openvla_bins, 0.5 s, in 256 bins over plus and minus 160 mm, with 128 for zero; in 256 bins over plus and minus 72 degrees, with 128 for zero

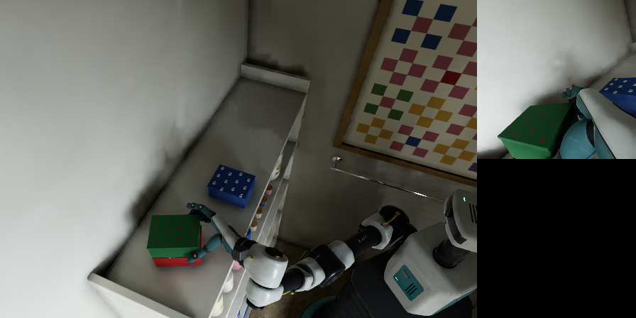R -125 193 838, -92 25 31, -10 -89 45, 96, tips 10 -15 122, 21 121 114, 3 99 125, -14 95 122, -28 96 106. Camera 2274, 1 -66 -75

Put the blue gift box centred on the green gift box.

176 113 135 127 131 133 255 131 123 124 128 125 131 129 138 122 129 142 122 128 139 120
